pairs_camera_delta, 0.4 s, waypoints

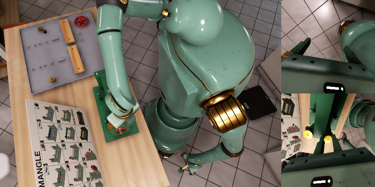R -59 108 753, 0 42 91, 70 -65 30, 25. L 303 467 1264, -1 42 91, -35 -85 39, 110. Base. Camera 1765, 1 -42 -91

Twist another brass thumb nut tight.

R: position x=-1 y=+0 z=+0 rotation rx=+0.4 ry=-0.9 rz=-1.1 grip=+15 | L: position x=+0 y=+0 z=+0 | base forward=+0 left=+0 turn_left=+0.0
